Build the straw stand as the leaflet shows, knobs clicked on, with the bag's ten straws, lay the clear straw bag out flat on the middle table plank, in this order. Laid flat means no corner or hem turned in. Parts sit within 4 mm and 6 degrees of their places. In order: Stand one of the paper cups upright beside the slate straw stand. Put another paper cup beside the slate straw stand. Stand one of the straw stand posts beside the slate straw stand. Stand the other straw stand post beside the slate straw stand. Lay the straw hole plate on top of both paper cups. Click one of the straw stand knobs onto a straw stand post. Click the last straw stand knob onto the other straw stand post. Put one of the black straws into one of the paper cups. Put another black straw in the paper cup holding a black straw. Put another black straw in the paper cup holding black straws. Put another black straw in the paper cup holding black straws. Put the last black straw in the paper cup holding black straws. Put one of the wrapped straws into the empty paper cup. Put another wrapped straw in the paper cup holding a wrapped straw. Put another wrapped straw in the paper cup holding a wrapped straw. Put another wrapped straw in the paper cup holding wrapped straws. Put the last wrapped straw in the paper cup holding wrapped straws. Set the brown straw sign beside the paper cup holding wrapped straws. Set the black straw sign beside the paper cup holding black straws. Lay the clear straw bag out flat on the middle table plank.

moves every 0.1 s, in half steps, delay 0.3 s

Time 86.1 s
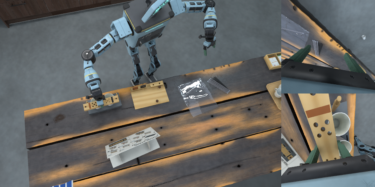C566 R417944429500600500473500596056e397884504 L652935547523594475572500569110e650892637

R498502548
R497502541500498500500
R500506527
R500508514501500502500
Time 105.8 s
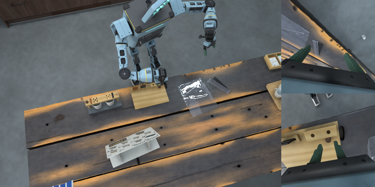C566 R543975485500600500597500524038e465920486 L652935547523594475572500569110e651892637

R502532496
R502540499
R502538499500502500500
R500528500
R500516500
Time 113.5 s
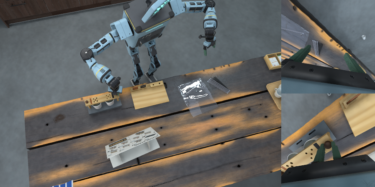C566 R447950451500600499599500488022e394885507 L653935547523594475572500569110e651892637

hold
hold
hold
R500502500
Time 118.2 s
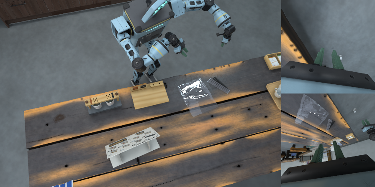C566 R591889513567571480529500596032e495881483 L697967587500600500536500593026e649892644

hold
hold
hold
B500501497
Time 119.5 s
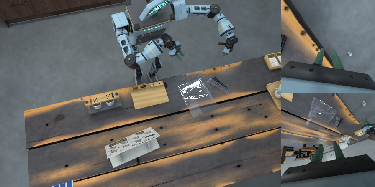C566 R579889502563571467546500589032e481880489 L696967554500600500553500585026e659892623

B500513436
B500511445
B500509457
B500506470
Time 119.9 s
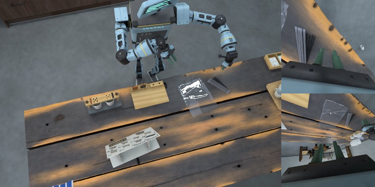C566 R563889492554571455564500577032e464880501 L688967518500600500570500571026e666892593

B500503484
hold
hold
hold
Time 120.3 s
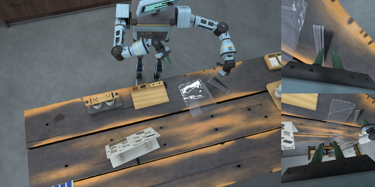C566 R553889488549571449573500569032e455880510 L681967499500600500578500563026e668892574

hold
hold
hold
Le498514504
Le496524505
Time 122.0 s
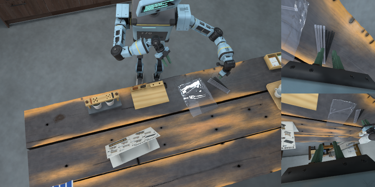C566 R553889488549571448573500569032e455880510 L681967499500600500578500563026e663911574

Le466546483
L498502501e466542480
Le465538478
hold
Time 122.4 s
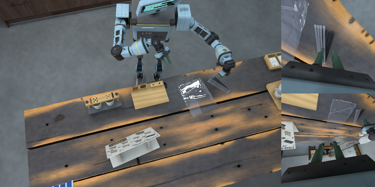C566 R553889488548571448573500569032e455880510 L681967499500600500578500563026e657921572

hold
hold
L500502503500500500488
L494512512500502500500
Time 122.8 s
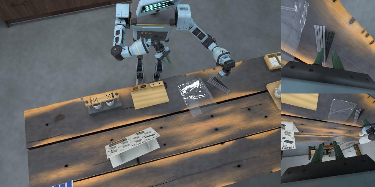C566 R553889488548571448573500569032e455880510 L680967499500600500578500563026e650929568

L489528525
L478550545500502500500
L471564560
L470566561500502500500
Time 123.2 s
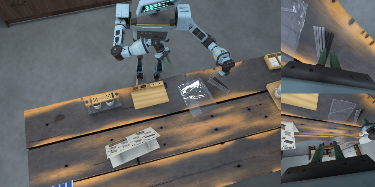C566 R553889488548571448573500569032e455880510 L680969501500600500578500562014e650929570

L477556551500502500500
L484546533
L493536517
L496526505
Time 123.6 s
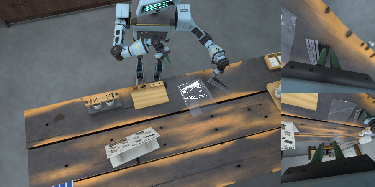C566 R553889488549571448573500569032e455880510 L674982513500600499579500561014e647937583

L498520501
L500512500
hold
hold
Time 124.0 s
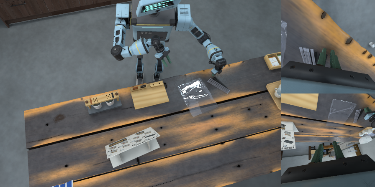C566 R553889488548571448573500569032e455880510 L672989516500600500579500561014e644940588

L500500500
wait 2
L500504500
L500506500
L500506500
hold
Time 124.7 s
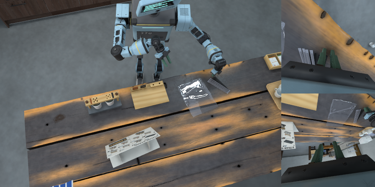C566 R553889488548571448573500569032e455880510 L672990516500600500579500561014e644940588

L500502500
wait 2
L500504500
L500506500
L500508500
L500510500
hold
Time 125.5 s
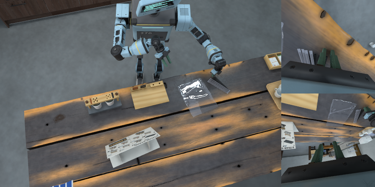C566 R553889488549571448573500569032e455880510 L672991516500600500579500561014e643940588

hold
L502504499
L502500496
L509498489
L514498482
L515498480
L512500482
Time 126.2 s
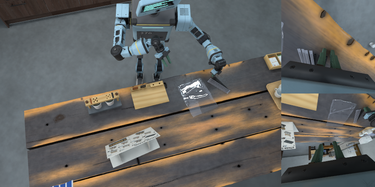C566 R553889488548571448573500569032e455880510 L672991516500600500579500561014e644940587

L507500490
L503500498
hold
L500500500500500500486
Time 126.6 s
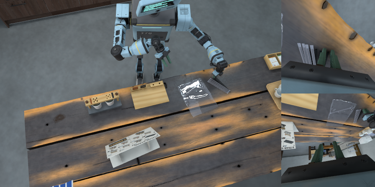C566 R553889488548571448573500569032e455880510 L675991512500600500579500561014e645939583

hold
hold
hold
hold
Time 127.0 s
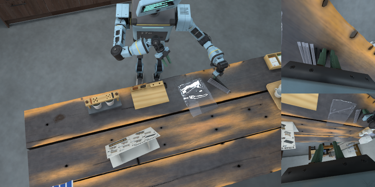C566 R553889488548571448573500569032e455880510 L676991512500600500579500561008e645939582

hold
L498500501
L488500514
L477498529
L467492546e484518550
L461484552
L467472543
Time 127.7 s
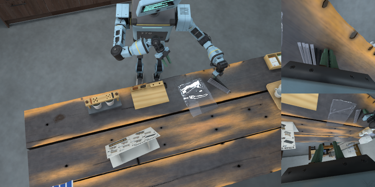C566 R553889488548571448573500569032e455880510 L675991513500600500579500561005e644939584

L480460527e511490532
L489466513503502500500e520480518
L495480506e517482510
L497490502e509490506
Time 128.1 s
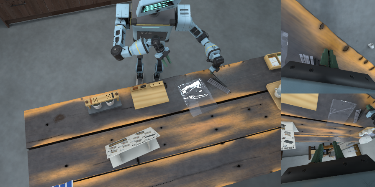C566 R553889488549571448573500569032e455880510 L668987522500600499579500561005e641942595

hold
L500498500
hold
hold
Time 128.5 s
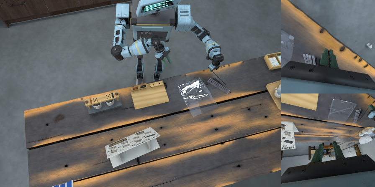C566 R553889488549571448573500569032e455880510 L666982524500600501580499560005e645939597

hold
R505506494 L488496494493504500500
R512514486 L473492487487508502500
R512514486500498500500 L455486478480514502500
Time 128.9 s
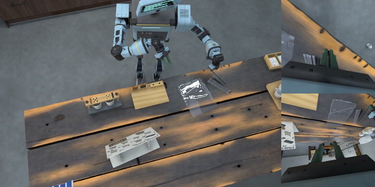C566 R553889488548571448573500569032e455880510 L666982524500600501580499560005e645939597

R509508491 L439480470472518503500
R505504497 L432478467468520503500
R503502498 L430478467468522503500
L430478467468522503500
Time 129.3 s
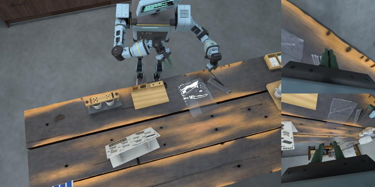C566 R555891486549571449572500569032e456882510 L659980521499599489584507554005e643940600

L430476467468522503500
L431476468468522503500
L431476468468522503500
L428474468468522503500
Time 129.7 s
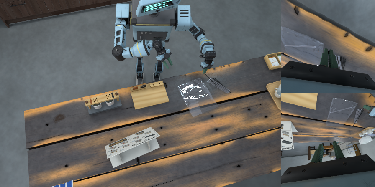C566 R556892485549571449572500569032e457882510 L646975515494595469590518539005e636945605

L430474467468522503500
L429474470468522503500
L429474470466520504500
L430474471468520503500
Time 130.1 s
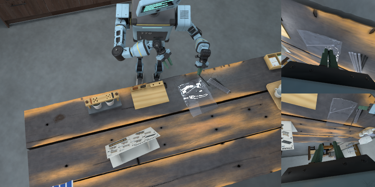C566 R556892485549571449572500569032e457882510 L629969507484583447595528516005e630948608

L429474472468522503500
L429472472468522503500e470514502
L430472471468522503500
L427472471467522502500
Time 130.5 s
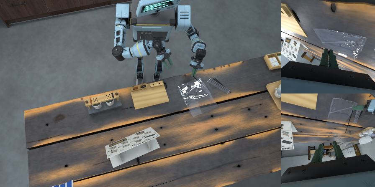C566 R555892485549571449572500569032e457882510 L613963500473568432595531493005e624951610

L429472472467522502500
L430472474468520503500
L430472474469520505500
L428472475468522503500e487510482
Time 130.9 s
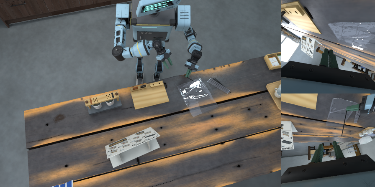C566 R555892485549571449572500569032e457882510 L598957494460550423592528471005e618954610

L428472475468522503500e488510477
L429472477468522503500e493508473
L429472477468522503500
L430474478468520503500
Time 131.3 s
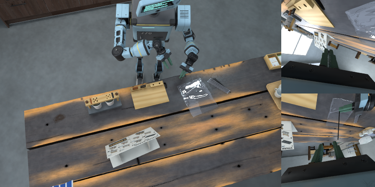C566 R555892485549571449572500569032e457882510 L582951488447530421585520451005e615955607

L435474478470520502500
L446478482477518502500
L459484488481512501500
L474490494488508501500
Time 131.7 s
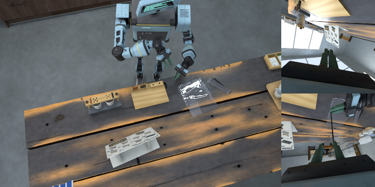C566 R556892485549571449572500569032e457882510 L567945484434510425575509435005e614957600

L486494498493504500500
L494498499497502500500
hold
hold
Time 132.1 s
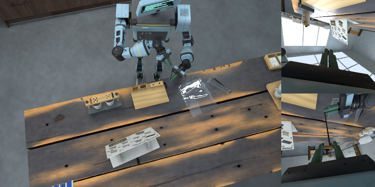C566 R555892485549571449572500569032e457882510 L559942481428501431569501428005e612958594

L500500500
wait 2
R507510495500500500488
R513520488
R522528482
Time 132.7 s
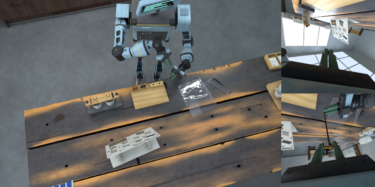C566 R555892485549571449572500569032e457882510 L559942481428500431569500428005e612958593

R524528478
R522524482
R513518488
R507510495
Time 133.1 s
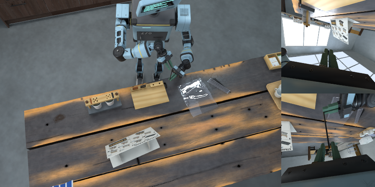C566 R559896482549571449572500569020e459884510 L559942481428500431569500428005e612958593

hold
hold
R500500500500500500480
hold
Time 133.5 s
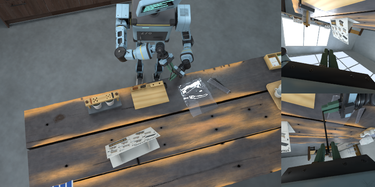C566 R561899480549571449572500569020e461886510 L559941481428500431569500428005e612958593

hold
hold
hold
hold
L500500500500500500521
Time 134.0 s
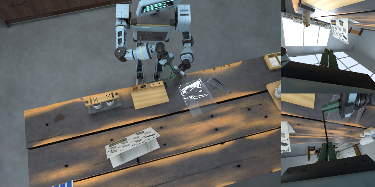C566 R561899480549571449572500569005e461886510 L559941481428500431569500428005e612958593

hold
hold
hold
R490500497500502500500 L506500505
R472500495500508500500 L517500517
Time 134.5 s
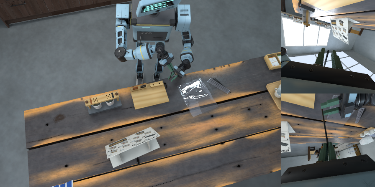C566 R561899480549571449572500569005e461886510 L559941481428500431569500428026e612958593

R444500491500518500500 L530502525504498499500
R416500486500526500500 L540504525514492500500
R397500483500532500500e431498507 L553510519522486499500e520488535
R388502482501534502500e429496511 L569516510528480497500e519488530
